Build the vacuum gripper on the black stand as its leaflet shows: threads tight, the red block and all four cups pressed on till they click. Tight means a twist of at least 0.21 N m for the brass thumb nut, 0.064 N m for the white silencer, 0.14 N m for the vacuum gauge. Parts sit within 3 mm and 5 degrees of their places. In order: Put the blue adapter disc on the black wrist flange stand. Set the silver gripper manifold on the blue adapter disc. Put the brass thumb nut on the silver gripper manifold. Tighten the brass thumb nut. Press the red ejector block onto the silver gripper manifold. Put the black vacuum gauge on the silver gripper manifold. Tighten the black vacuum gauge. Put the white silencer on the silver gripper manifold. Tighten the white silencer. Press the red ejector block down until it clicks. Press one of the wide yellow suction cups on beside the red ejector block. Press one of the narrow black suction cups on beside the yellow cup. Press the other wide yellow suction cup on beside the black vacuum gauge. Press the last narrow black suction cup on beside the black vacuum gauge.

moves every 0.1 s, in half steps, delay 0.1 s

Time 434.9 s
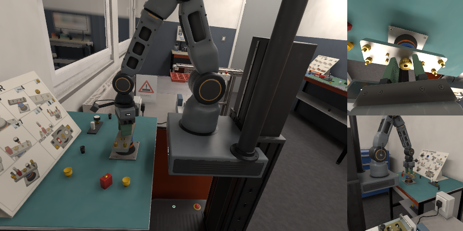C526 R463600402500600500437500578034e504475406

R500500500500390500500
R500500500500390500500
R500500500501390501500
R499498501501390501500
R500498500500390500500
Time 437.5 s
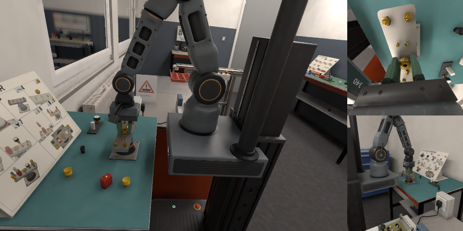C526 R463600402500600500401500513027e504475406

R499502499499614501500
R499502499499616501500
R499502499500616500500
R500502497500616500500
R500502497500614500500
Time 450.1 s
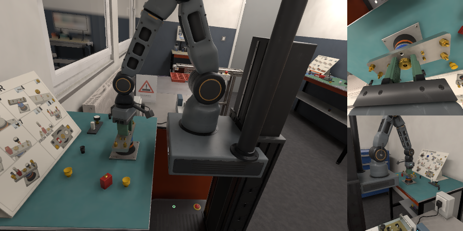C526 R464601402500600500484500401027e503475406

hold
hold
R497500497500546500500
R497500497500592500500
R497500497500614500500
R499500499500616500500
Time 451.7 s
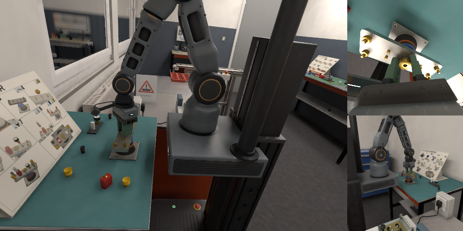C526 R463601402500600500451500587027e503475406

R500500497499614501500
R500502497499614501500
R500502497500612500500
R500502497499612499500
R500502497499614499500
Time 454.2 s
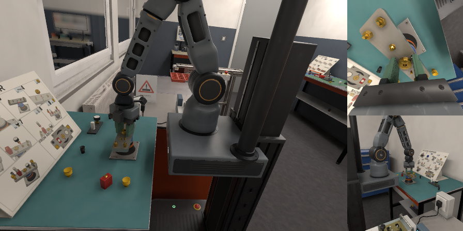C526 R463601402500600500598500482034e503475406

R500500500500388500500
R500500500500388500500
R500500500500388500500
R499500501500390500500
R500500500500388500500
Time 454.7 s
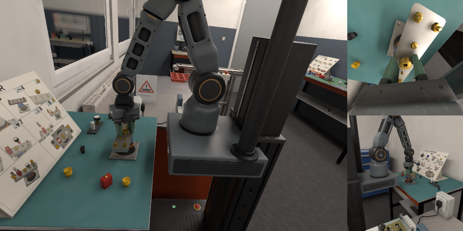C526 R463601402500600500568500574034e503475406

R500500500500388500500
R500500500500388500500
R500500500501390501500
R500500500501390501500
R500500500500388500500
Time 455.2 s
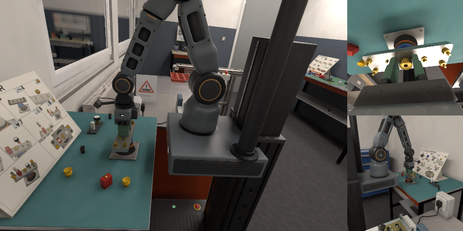C526 R463601402500600500474500596034e503475406

R500498500501388499500
R500500500500390500500
R500500500500388500500
R500500503500388500500
R499498501501388501500
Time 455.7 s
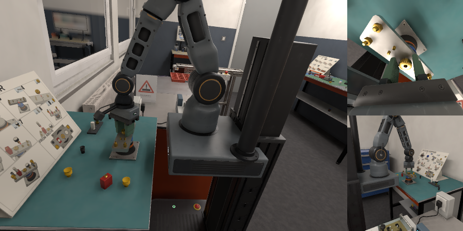C526 R463601402500600500404500529034e503476406

R500500500501388501500
R501500499500390500500
R500500500500390500500
R500500500500396500466
R500500500500422500500
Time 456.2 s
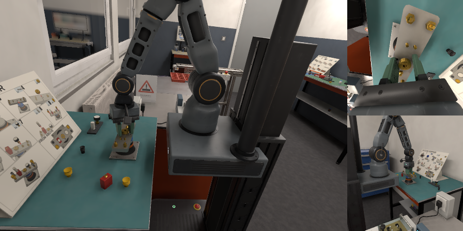C526 R463601402500600500425500434034e503475406

R500500500500456500500
R500500500500480500500
hold
hold
hold
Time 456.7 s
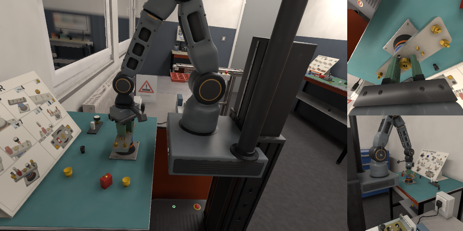C526 R464601402500600500448500415027e503475406

hold
R497500497500544500500
R497500497500588500500
R499500499500608500500
R499500499500610500500
R499500499500610500500
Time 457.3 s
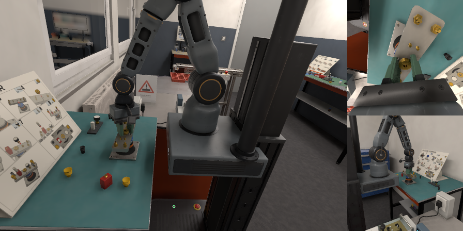C526 R464601402500600500410500457027e503475406

R499500499500610500500
R499500499500608500500
R499500499500608500500
R500500500500608500500
R500500500500606500500
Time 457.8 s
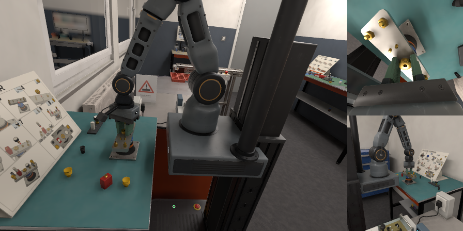C526 R463601402500600500410500543027e503476406

R500500500500606500500
R501500499500608500500
R501500499500608500500
R501500499500608500500
R501500499500608500500
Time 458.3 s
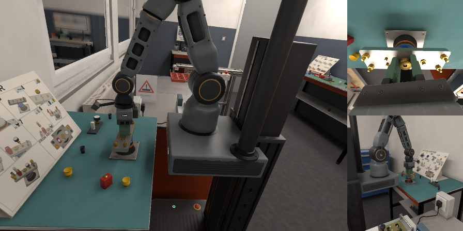C526 R463601402500600500485500599027e503476406

R500500497500606500500
R500500497500606500500
R501500496500606500500
R501500496500606500500
R501500496500602500500
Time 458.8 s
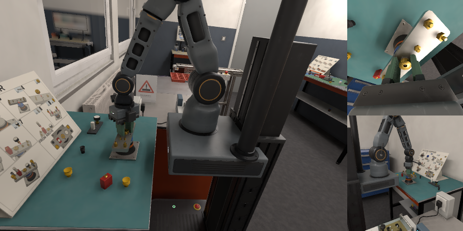C526 R463601402500600500579500561027e503476406

R500500494500592500500
R500500494499578501500
R500500494499570501500
R498500496499570501500
R498500496499570501500
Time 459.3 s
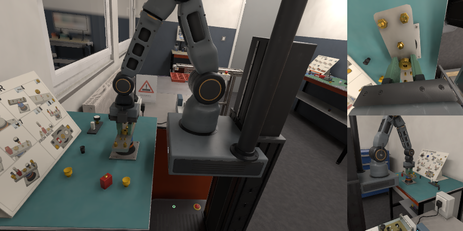C526 R463601402500600500600500490027e503476406

R498500496499570501500
R499500499499570499500
R500500500499566499500
R501500501500542500500
hold
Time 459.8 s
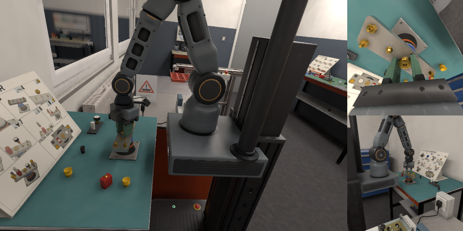C526 R463601402500600500580500440027e502476406

hold
hold
R501502501500502500512
hold
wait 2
R500500500
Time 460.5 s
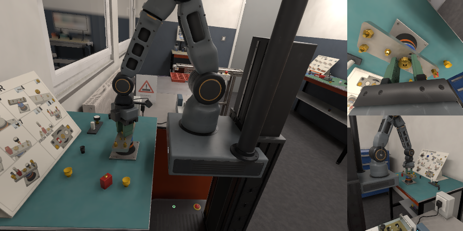C526 R463601402500600500575500434038e502476406

hold
hold
hold
R500474497
R500450492500492500500
R499450472500468500500
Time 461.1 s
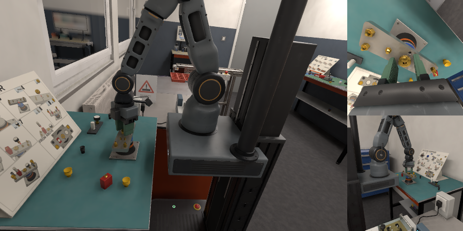C526 R463596401500600500576500435039e508474406

R497468451500444500503
R494486437501430499500
R494498434500424500500
R494504434500424500500
R494506437499426499504
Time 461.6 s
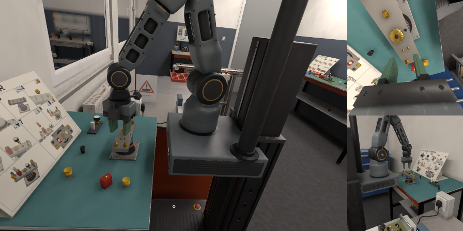C526 R462592386500600500600500491042e510473401

R495506435499424499500
R494506434500424500500
R494506434500426500500
R494506434497424500500
R494506434497426500500
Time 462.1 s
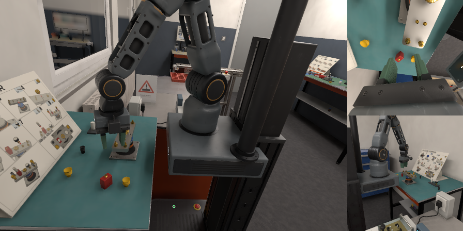C526 R461594369500600500583500556043e506476394

R495512435500428500503
R496534446500440500500
R496558463500456500500
R498562482499478499500
R498550493
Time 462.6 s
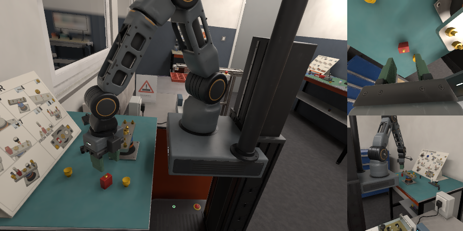C526 R460604357500600500549499587046e498483384

R500530500499500501500
hold
hold
hold
R496514502500506500500
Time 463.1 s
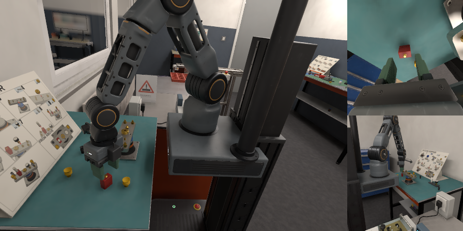C526 R460608357500600500548500587046e496485382

R494530503500510500496
R496540502
R497538500500502500494
R500536500
R500532500
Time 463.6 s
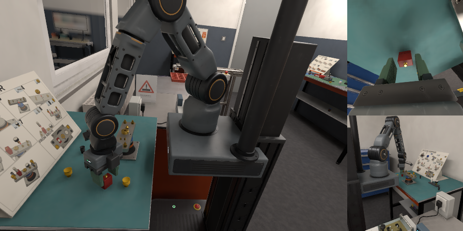C526 R459617357500600500552500585040e490490378

R500520500
hold
R500500500
hold
hold
hold
R500500500500500500460
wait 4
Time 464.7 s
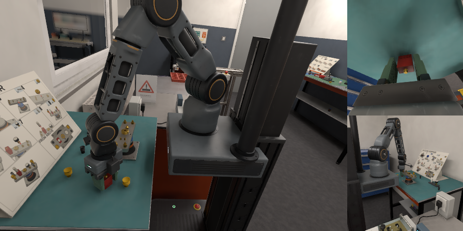C526 R459619357500600500552500585040e489492377

hold
hold
hold
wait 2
R501476501
R501446501
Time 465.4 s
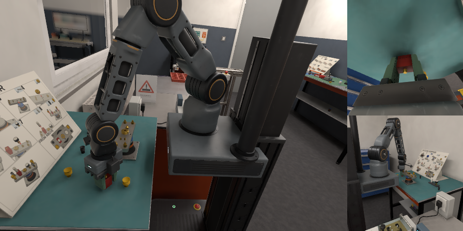C526 R459618357500600500552500585031e489491378

R501414501
R502398504500504500500
R504402525500520500500
R509422552500540497500
R509450575500558497500
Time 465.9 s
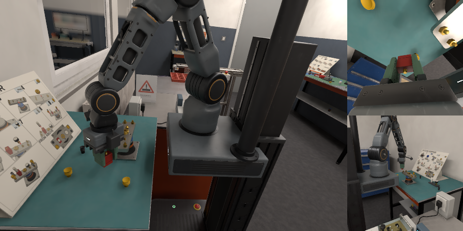C526 R460595362500600499564501577031e504478390

R513476586501570499500
R513488592501574501500
R514488593501574501500
R513492589501570499500
R511498579501564499500
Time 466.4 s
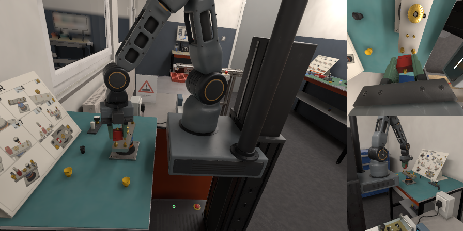C526 R463590385500600499597500524031e512473402

R507514551501542499500
R504526523501520501500
R500528508
R500520503
R500512500
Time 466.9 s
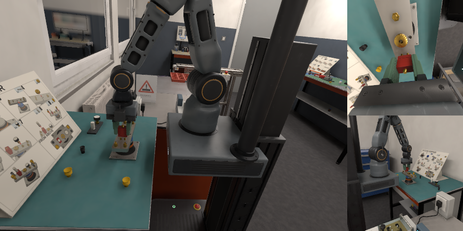C526 R464595392500600500600500504031e509473403

hold
R500500500
hold
hold
hold
R497504500
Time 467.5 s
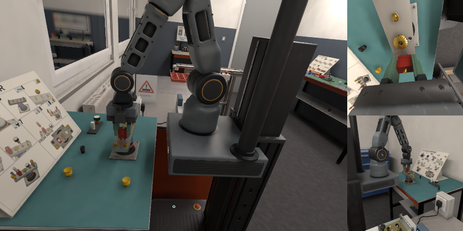C526 R464596392500600500600500504031e508474403

R497508500500502500500
R497512500
R500512500
R500508500
hold
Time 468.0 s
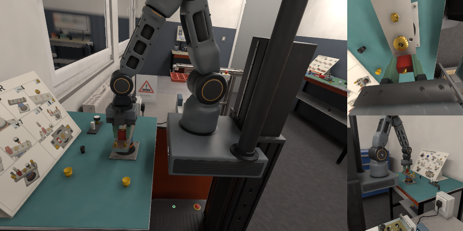C526 R464598392500600500600500503031e506474402

hold
hold
R500506500
R500514500
R500516500
R500520500
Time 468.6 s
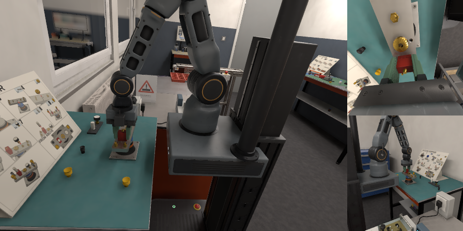C526 R464599392499600500600501503031e505475402

R500522500
R500522500
R500524500
R500522500
R500514500
R500506500
R500500500
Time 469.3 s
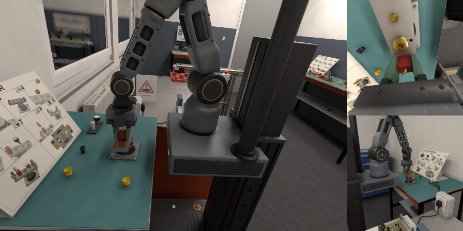C526 R464599392500600500600500503031e505475402

R500494500
hold
hold
R500494500499500499510
R500494500499500499507
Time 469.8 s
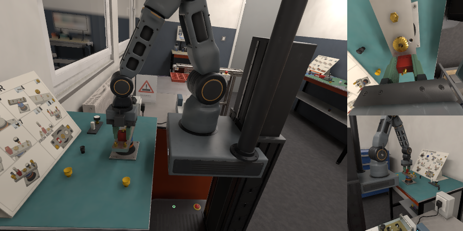C526 R464599392500600500600500503031e505475402

hold
hold
hold
hold
hold
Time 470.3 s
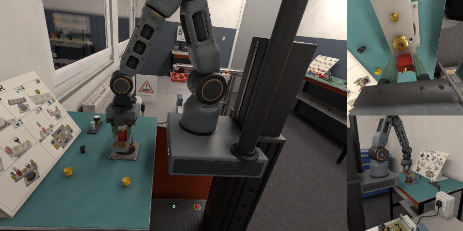C526 R464598392500600499600500503038e506475402

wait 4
R501502501
hold
hold
hold
R500470500
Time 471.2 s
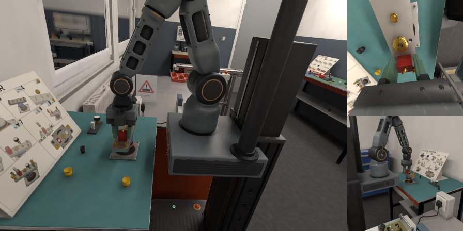C526 R464598392500600499600500503038e505475402

R496444504501494501500
R482442525501470501500
R465462546501444499500
R451488558501428499500
R448510564500420500503
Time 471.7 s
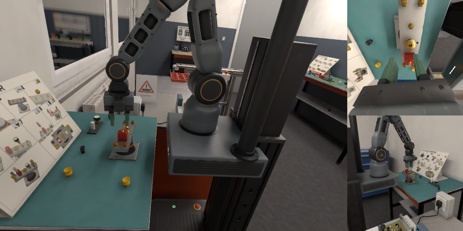C526 R457588400500600500593500537038e511472407

R450520565500418500500
R447522565500418500500
R445522567501416501500
R447522568501416501500
R448522567501418501500
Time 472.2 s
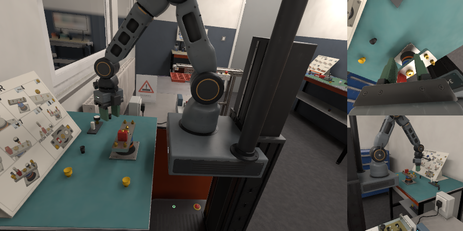C526 R445593415500600499549500587041e500476411

R448522567500416500500
R445522567500416500500
R447522565501418501500
R447522565501418501503
R447520565501416501500
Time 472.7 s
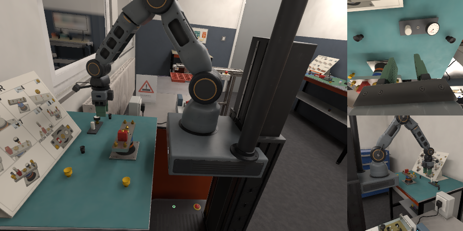C526 R430599434500600499470501595041e486486421

R448522567501418501500
R452524562501422501500
R463532545500442500500
R477534528500464500500
R490524513501484501500
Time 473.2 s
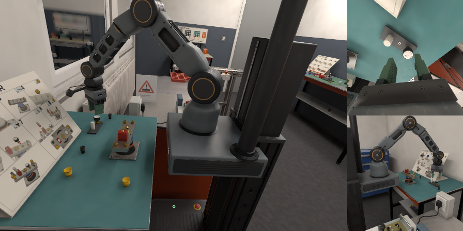C526 R419606447501600499422501563044e477497428

R497510503
hold
R500500497500500500500
R500502500500500500497
R501518501
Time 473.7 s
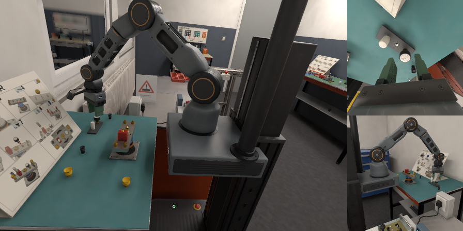C526 R419607448500600500421500561044e476497428

R503536500
R501542499
R500536500500500500496
R500522500
hold
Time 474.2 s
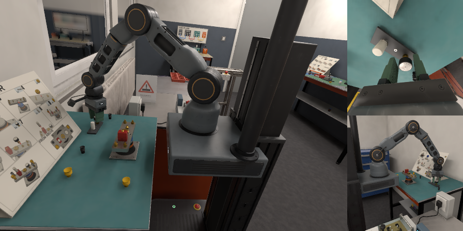C526 R419616448500600500421500561038e473502429

R500502500
hold
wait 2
R500498500500500500462
hold
hold
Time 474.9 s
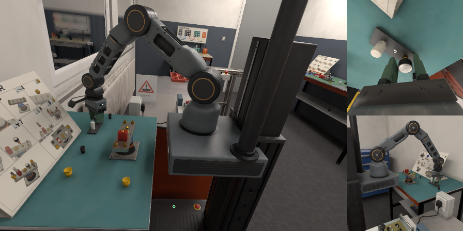C526 R419616448500600500421500561038e473502429

hold
hold
hold
hold
hold
R500478500
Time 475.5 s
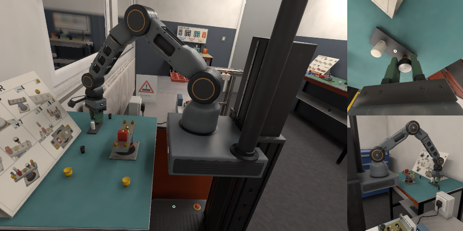C526 R419616448500600500421500561028e473502429

R506452497
R523430481
R547424462
R569432444
R586448432
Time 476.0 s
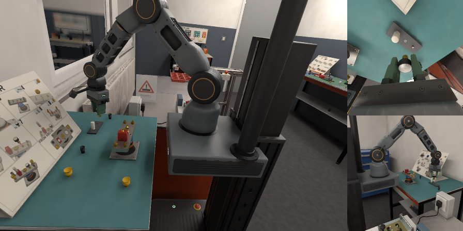C526 R426601442500600500421500561028e481492426

R591458426
R593458425
R593460425
R593462425
R590472428
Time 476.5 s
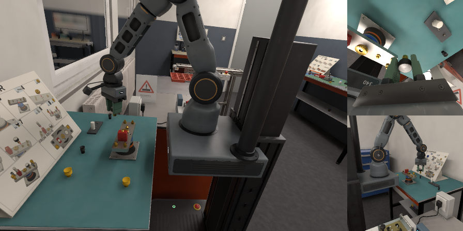C526 R452589421500600500421499561028e507474413

R582486437
R551510460
R519532485
R501536499
R499524499
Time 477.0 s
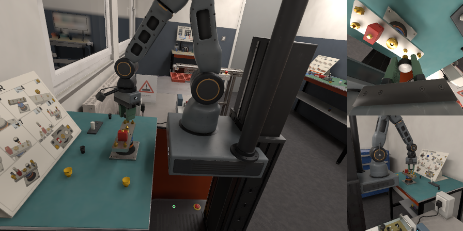C526 R463592413501600500421500561028e512472410

R501510499
R500504500
hold
hold
R499504499
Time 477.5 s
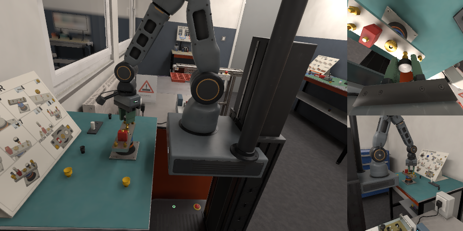C526 R463593413500600500421500561028e510473410

R497508500
R497512500
R499512499
R500508500
hold
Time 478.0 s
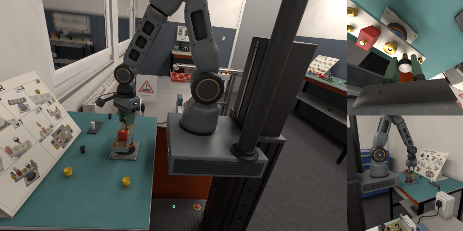C526 R463595412500600500421500561028e508473410

hold
R500504500500542500500
R500504500500584500500
R500504500499604501500
R500504500500606500500
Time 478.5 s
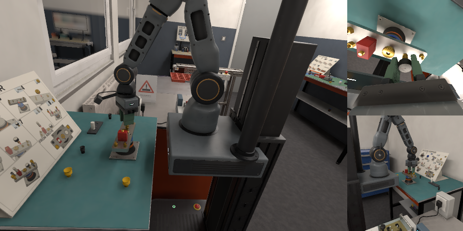C526 R463595413500600500458500591028e508473410

R500504500500608500500
R500504500500606500500
R500504500500606500500
R500504500500608500500
R500504500500608500500
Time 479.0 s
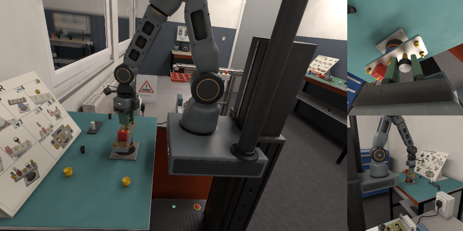C526 R463595413500600500541500591028e508473411

R500504500500608500500
R500504497500608500500
R500504497500606500500
R500504497500606500500
R499504499500606500500
